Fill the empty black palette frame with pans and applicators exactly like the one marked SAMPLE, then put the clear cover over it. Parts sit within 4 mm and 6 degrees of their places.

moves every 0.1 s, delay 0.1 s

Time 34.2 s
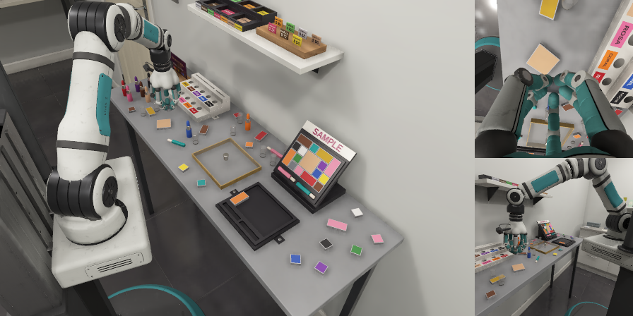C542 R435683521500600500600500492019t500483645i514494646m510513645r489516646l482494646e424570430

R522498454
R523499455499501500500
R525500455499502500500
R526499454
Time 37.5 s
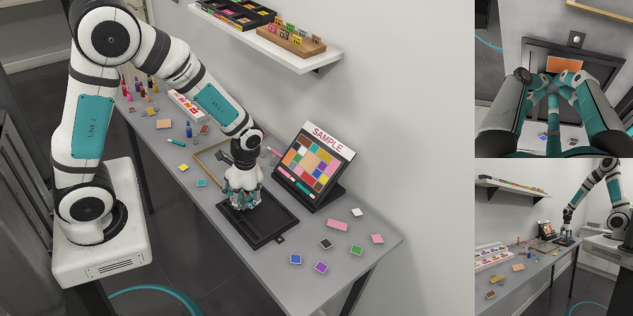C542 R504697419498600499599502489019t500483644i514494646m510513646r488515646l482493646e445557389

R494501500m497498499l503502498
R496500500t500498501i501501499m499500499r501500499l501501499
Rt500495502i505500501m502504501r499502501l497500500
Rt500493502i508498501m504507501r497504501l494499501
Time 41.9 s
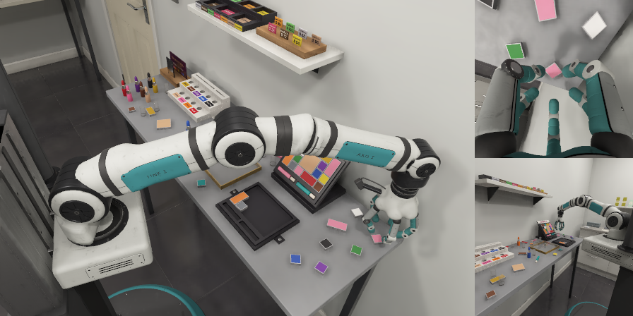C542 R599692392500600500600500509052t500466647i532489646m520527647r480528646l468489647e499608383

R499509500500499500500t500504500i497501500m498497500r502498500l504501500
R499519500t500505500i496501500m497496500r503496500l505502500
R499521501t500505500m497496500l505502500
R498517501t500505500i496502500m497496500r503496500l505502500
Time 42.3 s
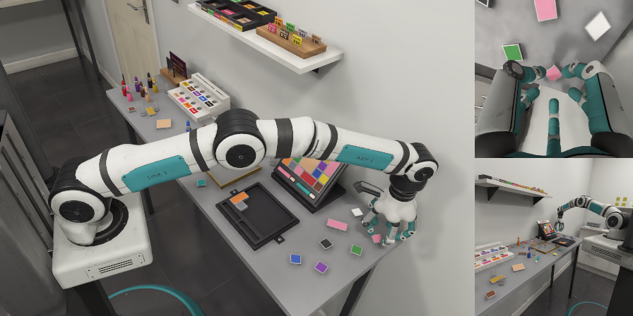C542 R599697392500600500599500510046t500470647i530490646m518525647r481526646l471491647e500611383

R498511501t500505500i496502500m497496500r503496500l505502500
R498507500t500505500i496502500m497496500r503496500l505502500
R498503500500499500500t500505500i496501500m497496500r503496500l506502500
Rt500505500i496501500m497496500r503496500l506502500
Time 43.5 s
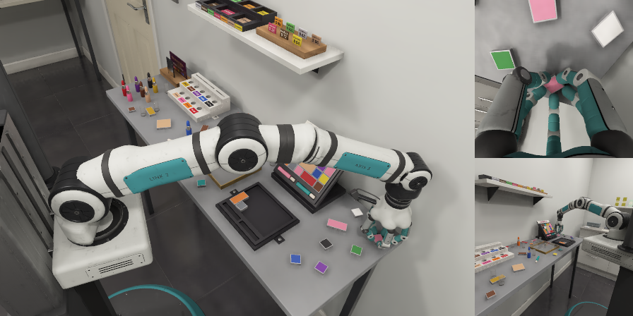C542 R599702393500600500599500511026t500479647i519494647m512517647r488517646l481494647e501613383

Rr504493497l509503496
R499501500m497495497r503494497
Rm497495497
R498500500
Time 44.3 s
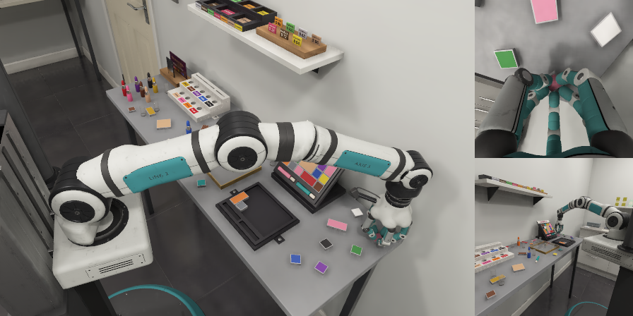C542 R597699392500600500599500511017t500483645i518494646m509514645r491514645l485496646e498606383

R467474509500495500500t500502499i495502497m499497498l505501497
R460478511500493501500
R454484510500492501500t500503498m499497498r502496498l506501497
R450491509500492500500i494501497
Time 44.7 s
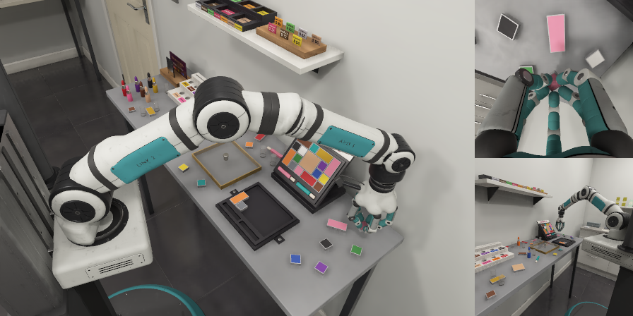C542 R582689396501600500598499521017t500482646i518495646m508513644r491513645l485496646e486585384

R448496511500492500500
R449499512500492501500
R450499512500492501500
R450499511500492501500
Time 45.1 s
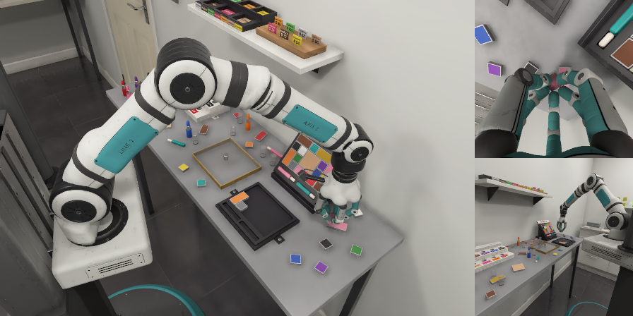C542 R560688401501600500595499533017t500482646i519494646m508513644r491513645l485496646e471571386

R450498511500491501500
R450499511500492501500
R451501511500492501500
R451503512500492501500
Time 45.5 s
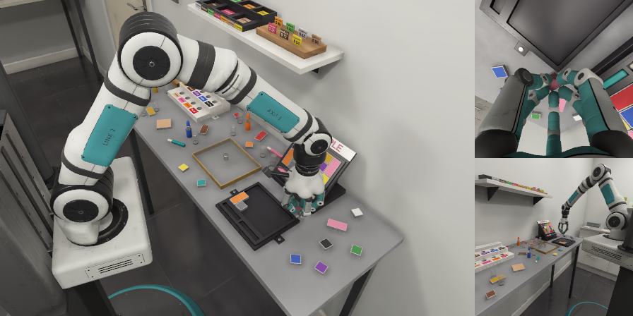C542 R538688406501600500590499544017t500482646i519494646m508513644r491513645l485496646e458562386

R451504512500492501500
R451506511501492501500
R458508509501493500500
R467509507500495500500
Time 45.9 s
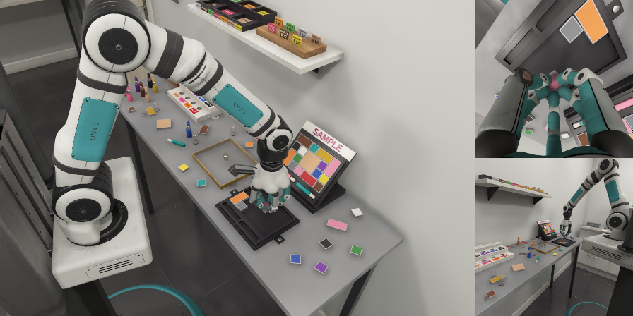C542 R516691412500600500583500555017t500482646i519494646m508513644r491513645l485496646e446557386

R478506504500497501500
R488503502500498501500
R494501501
R498500500
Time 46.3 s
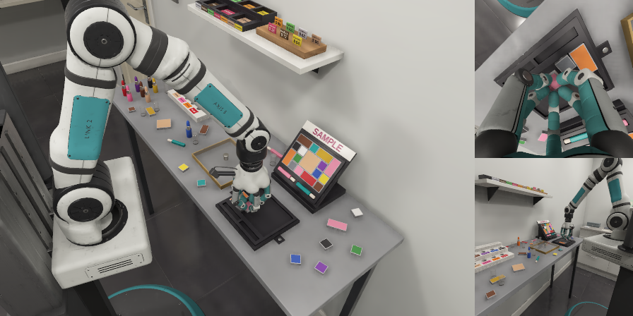C542 R508693414500600500581500559017t500482646i519494646m508513644r491513645l485496646e444556387

hold
hold
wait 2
R500499498
hold
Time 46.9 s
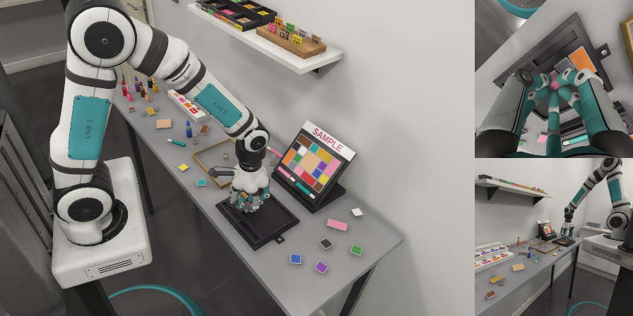C542 R508693414500600500581500559017t500482646i519494646m508513644r491513645l485496646e444556387

hold
R500500499
hold
hold
R501503497
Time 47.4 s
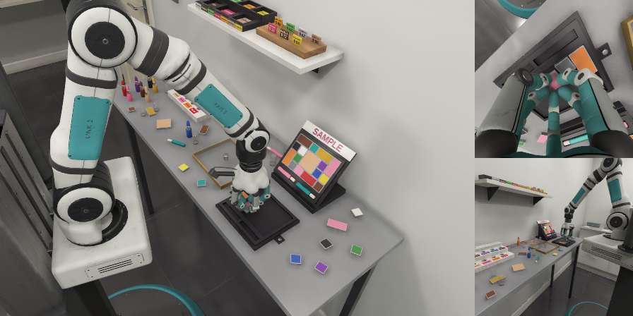C542 R508694414500600500581500559017t500482646i519494646m508513644r491513645l485496646e444556387

R502508496499499501500t500502499i495501498m499498499r502498498l504501498
R502509496i496501498m500498499
R500507498m500498500r501498499
R497505499
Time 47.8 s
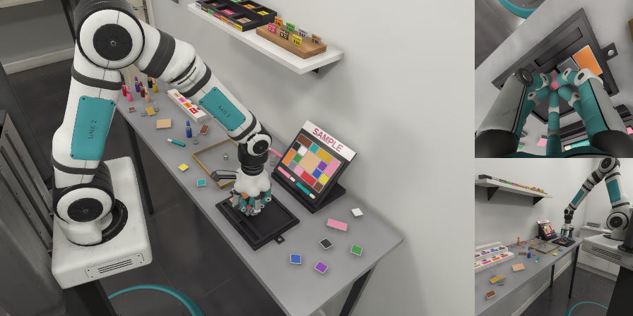C542 R509697413499600499580502559017t500482646i519494646m508513644r491513645l485496646e448558388

R495503500t500501499r501498499l503501498
R496501500t500499500i498500499m501500500r499500500l501500499
Rt500496501i501499500m504504501r497503501l496498501
Rt500494501i504498500m505506501r496506501l493497501
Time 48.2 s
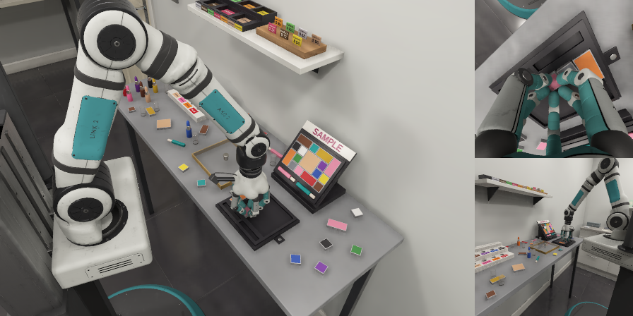C542 R508698413499600499580502560018t500482645i519495646m509513645r490513645l485496646e448558388

Ri504498501r496506501l493497501
hold
hold
hold
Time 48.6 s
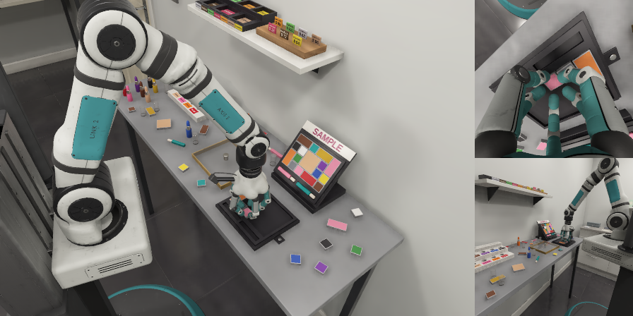C542 R508698413499600499580502560031t500476646i522493646m513519646r486519646l478493646e448558388

R501493498
R504485497500499500500t500498500i502499500m502502500r499501500l498499500
R515480492500497500500t500494500i506498500m504505500r497504500l495498500
R528479487500495500500t500491500i509497500m505507500r495507500l492497500
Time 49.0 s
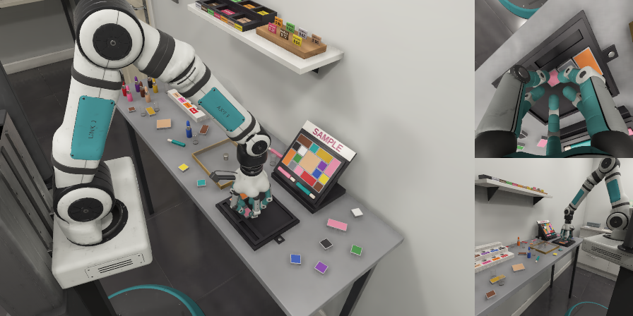C542 R509694412499600499580502561033t500475646i523492647m514520646r486520646l477492647e446557387

R540482483500492500500t500492500i509497500m505507500r495507500l491497500
R548488481500491500500t500495500l494498500
R551494480500490500500i503499500
R551498481501490500500i501500500
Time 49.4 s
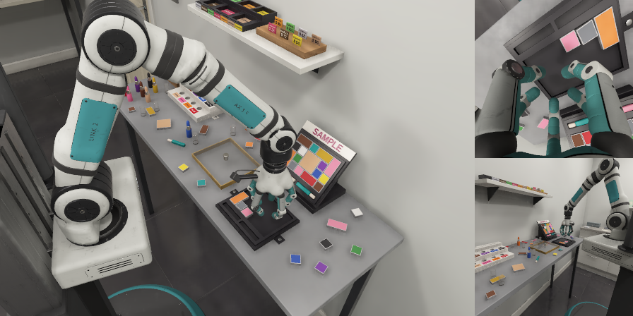C542 R528688405499600499572502570050t500467646i532489647m519527646r481527646l469489647e455561385

R551498481501490499500
R550497479500490499500
R548498477500490499500
R547501477501490498500
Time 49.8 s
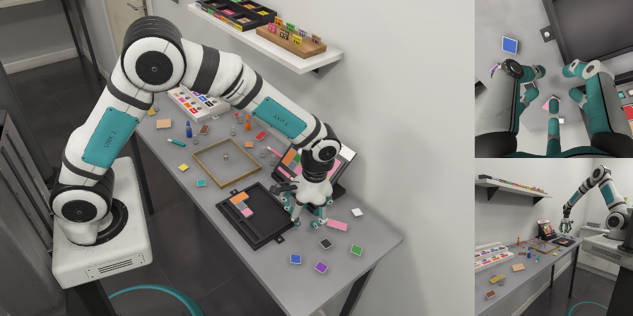C542 R551687397499600500560501580052t500466646i532489647m520527646r480527646l468489647e470569383

R548504478500490498500
R548506480500491499500
R542509483500492499500
R534510485500493499500
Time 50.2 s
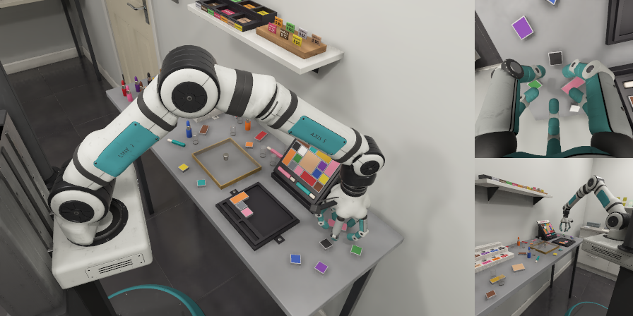C542 R573689388499600500547500588052t500466646i532489647m520527646r480527646l468489647e484582380

R522507489500495499500
R512504494500497499500
R505501497
R501501499
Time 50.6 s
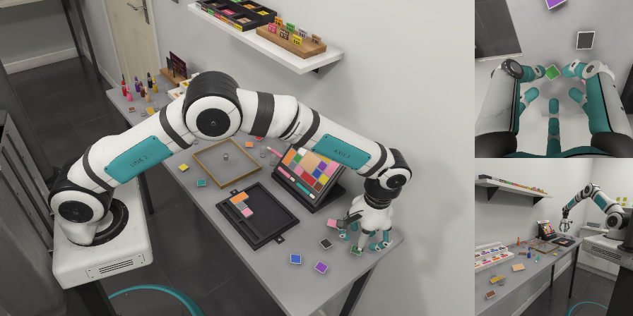C542 R582693384500600500541500591052t500466646i532489647m520527646r480527646l468489647e489588379

hold
R499499500
hold
hold
R499498500
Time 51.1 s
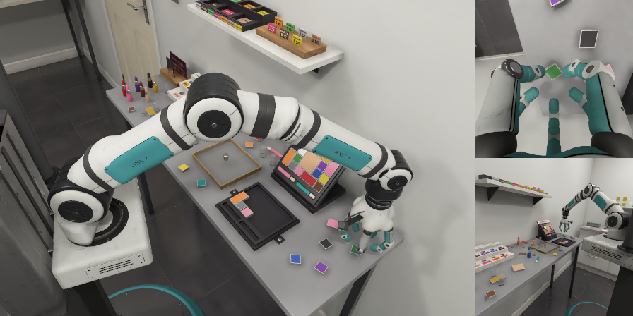C542 R582693384500600500541500591052t500466646i532489647m520527646r480527646l468489647e489588379

hold
hold
R499499500
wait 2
R499509500500501500500t500503500i497501500m499498500r502498500l503501500
R499518500500502500500t500505500i495502500m498497500r503496500l505502500
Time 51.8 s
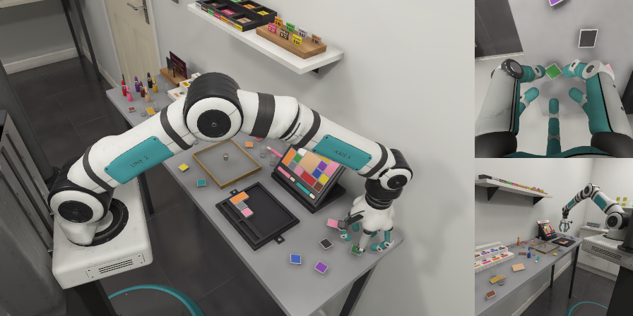C542 R582693384500600500541500591052t500466646i532489647m520527646r480527646l468489647e489589379

R499518500500502500500
R499514499t500505500i495502500m498497500r502496500l505502500
R499510499t500505500i495501500m498497500r502496500l505502500
R498506499i495501500m498497500r503496500l505502500
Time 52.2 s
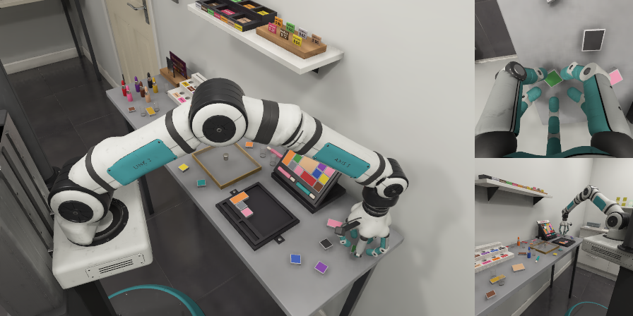C542 R582701384500600500543500590042t500472646i527491647m518524646r483523646l473491647e491592379

Rt500505500i495501500m498497500l505502500
Rt500505500i495502500m498497500r503496500l505502500
Ri495502500m498497500r503496500l505502500
R499500500t500505500i495502500m498497500r503496500l505502500
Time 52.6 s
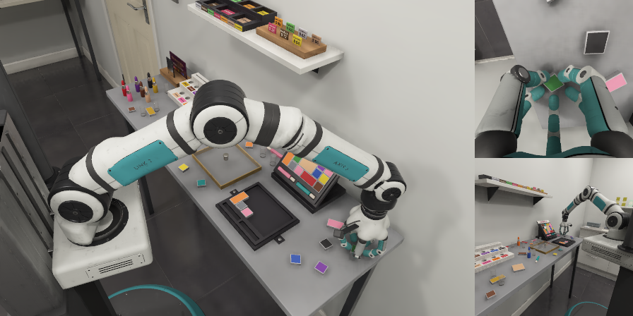C542 R582702384500600500543500590032t500478646i521493647m515521646r486519647l479493647e491592379

Rt500505500i495502500m497497500r503496500l505501500
Rt500499500i499500500m497497501r501500500l506501500
Rm497497500r500500499l501500499
Rt500499499m497496500
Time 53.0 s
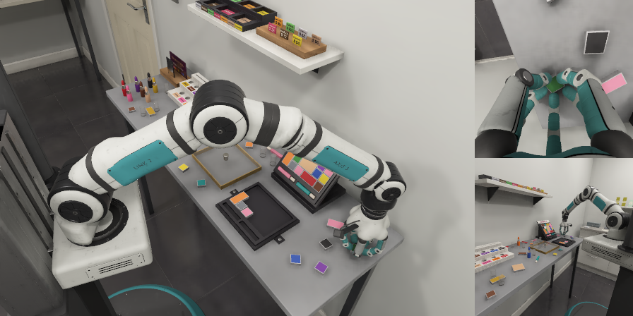C542 R582702384500600500543500590026t500480647i519494648m513518647r488517647l483495648e491592379

Rm497495500
R498500499t500503499i494502498m498497498r502496499l506502498
Rt500506498i490503496m496494496r505493497l511503496
hold
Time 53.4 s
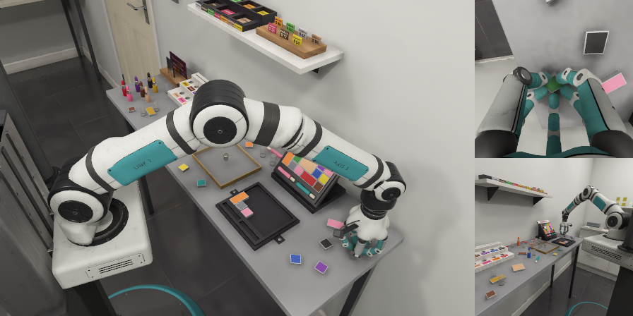C542 R582702384500600500543500590021t500481646i517494647m510515646r489515646l484495647e491592379

R499500500i493502496
R498495500
R495488501500501500500
R489479506500503500500
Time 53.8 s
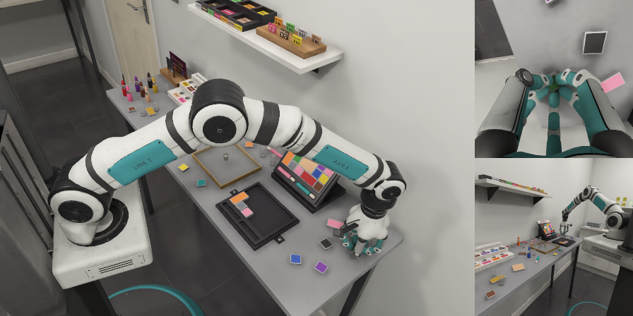C542 R581700384500600500544500590018t500483645i518494647m509514645r490514646l485495647e490590379

R480475511500504500500i492503496
R470476516500505500500
R462479520500507500500
R457484523500508500500
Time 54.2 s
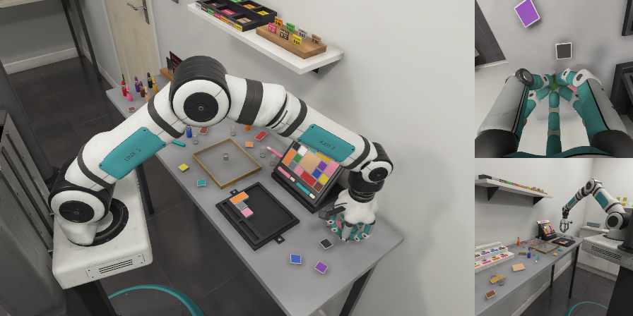C542 R569690391501600500551500586018t500483645i518494647m509514645r490514645l485496647e479578382

R455490525500509501500
R454495525500509501500
R454499524501509500500
R454500524501509500500
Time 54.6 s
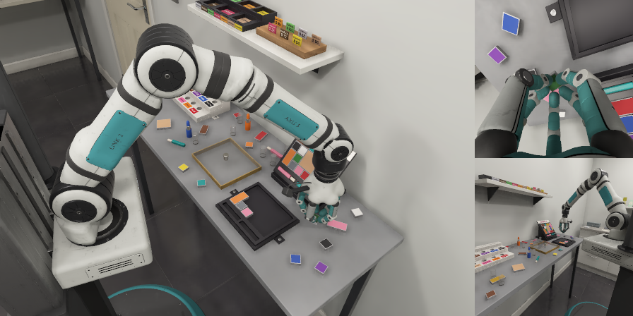C542 R549688402501600500563499578018t500483645i518494647m509514645r490514645l485496647e466567385

R454500524500508501500
R455501525500508501500
R457503525500509501500
R458506524501509501500
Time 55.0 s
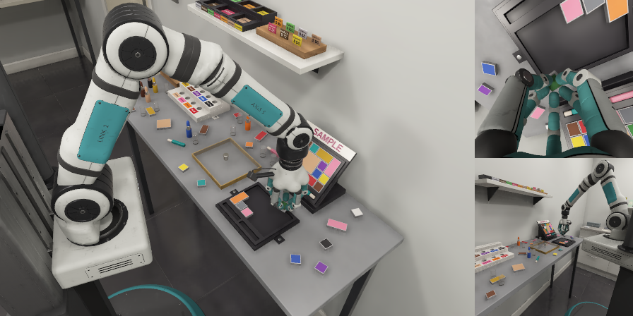C542 R529689413501600499573500569018t500483645i518494647m509514645r490514645l485496647e454561388

R459508522501508500500
R465508518500507500500
R472508514500505501500
R482506509501503501500
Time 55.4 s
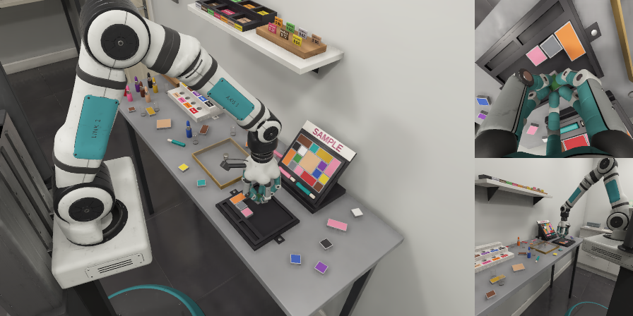C542 R513693422500600499579500561018t500483645i518494647m509514645r490514645l485496647e448558390

R490504506501502500500
R495501502
R498500500
hold
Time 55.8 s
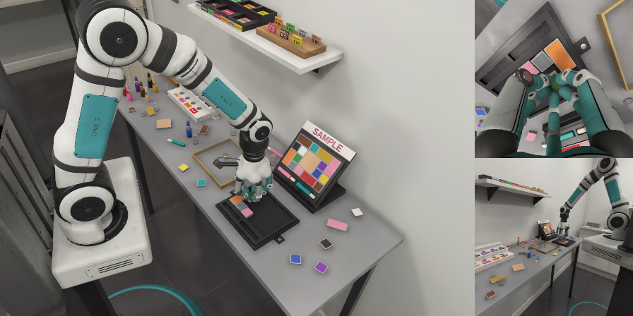C542 R510694424500600500581500559018t500483645i518494647m509514645r490514645l485496647e447558391

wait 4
R500499498
hold
hold
hold
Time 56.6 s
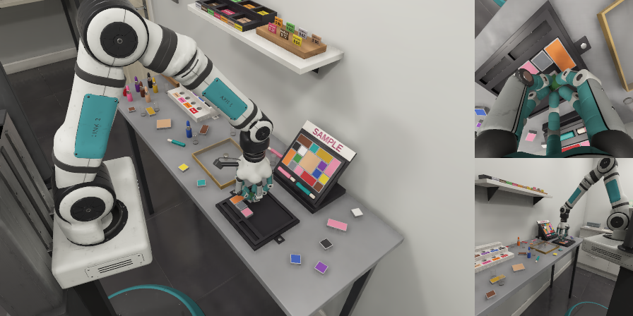C542 R511694423500600500580500559018t500483645i518494647m509514645r490514645l485496647e447558391

R499504499499500501500t500501499i493502496l507502496
R499508499499499502500m499497498r502497498
R498509499499499501500i494502497m500498499r501498499l506502497
R497507499t500501500
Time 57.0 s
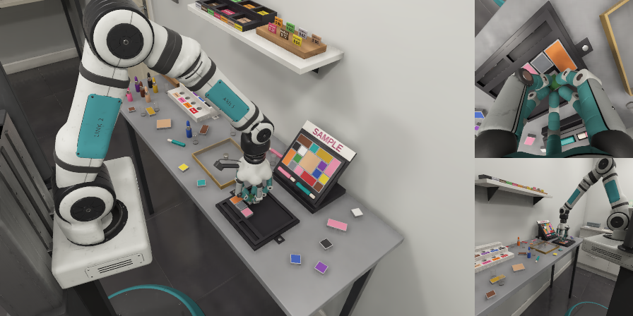C542 R510697423499600499580502560017t500483645i518494647m509514645r490514645l485496646e450559392

R495505499l505501497
R493503498t500500499
R495501498t500498500i497501498m501500500r499500500l502500498
Rt500495501i502499500m504503501r497504501l496498500
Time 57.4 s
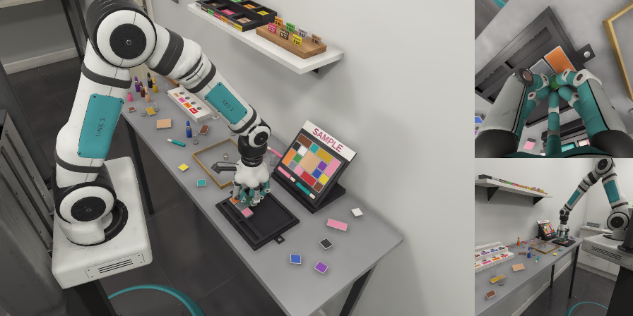C542 R508699423499600498580502560018t500483645i518495646m509514645r490514645l484496646e450559393

Rt500493502i506498500m506506502r496506501l493497500
Rt500494501l492496500
R499499499i506498501m503504501l494498501
hold
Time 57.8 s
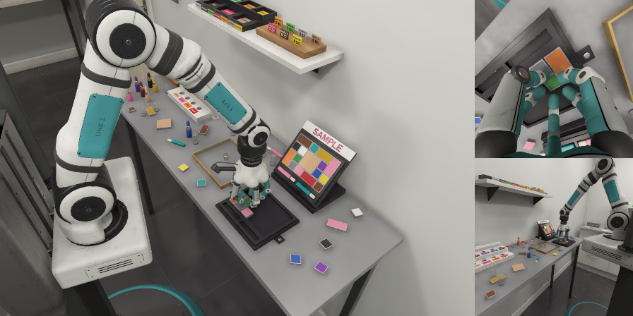C542 R508699423499600498580502560032t500476646i522493646m514519647r486519646l478493646e450559393

hold
hold
Ri502499501
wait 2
R501492498
R504485497t500498500i504498501m501501500r499502500l498499500
R512479491500501500500t500495500i505498500m503504500r497505500l495498500
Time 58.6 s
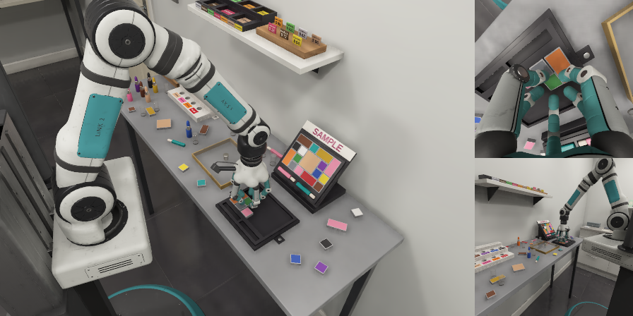C542 R509696423499600498580502560033t500475646i525492647m514520647r486520646l476493647e448559391

R521477483t500492500i507498499m505507499r495507500l492497499
R532483475500502500500t500493500m505507500r495506500
R541490469501503500500t500495500i504499500l495498500
R545495468501503500500r498502500
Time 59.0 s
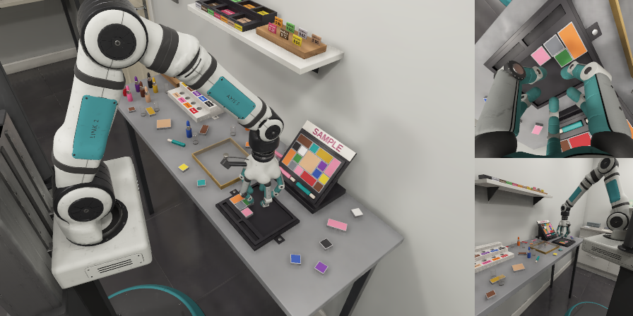C542 R520689415499600499581502558049t500467646i531490646m519526646r481526646l469490646e451559387

R545497469500503499500
R543498470500503499500
R541499469500503499500
R541503469500503498500
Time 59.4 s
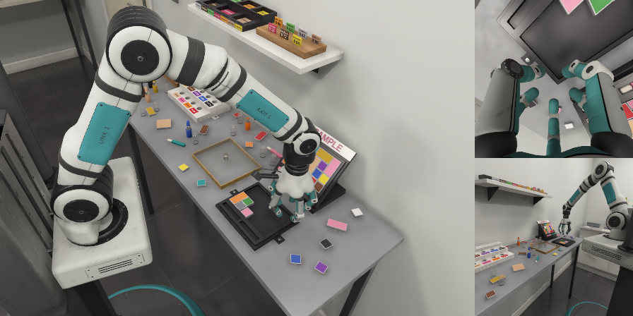C542 R540688402499600500584501554052t500466646i532490647m520528647r480527646l468489647e463565384

R540506470
R535509475500502499500
R528510481
R519507487500501499500
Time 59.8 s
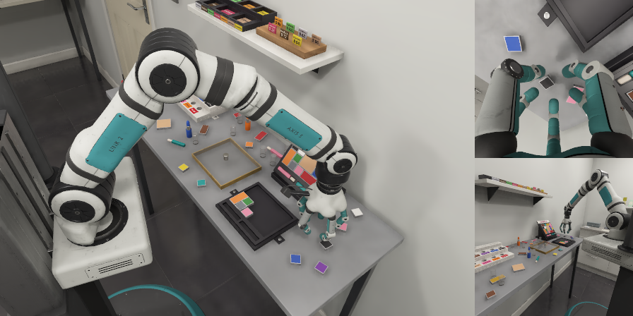C542 R557691390499600500586500551052t500466646i532490647m520528647r480527646l468489647e474573381

R510503492500501499500
R504501496
hold
hold
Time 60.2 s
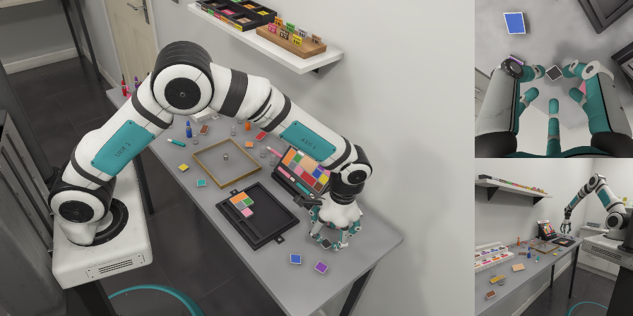C542 R562693387500600501586500550052t500466646i532490647m520528647r480527646l468489647e476575380

hold
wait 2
R499499501
hold
hold
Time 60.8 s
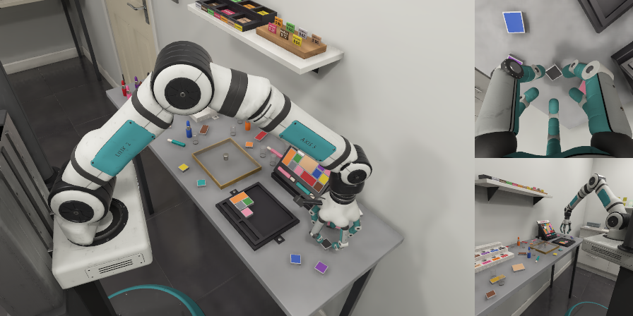C542 R562693388500600500586500551052t500466646i532490647m520528647r480527646l468489647e476575380

R499499499
hold
R499500499t500501500i498501500m499499500r501499500l502501500
R500509501t500505500i495502500m497496500r503496500l505502500
R500517502
R500519501500499500500t500505500i495501500m497496500r503496500l505502500
R499516500t500505500i495501500m497496500r503496500l505502500
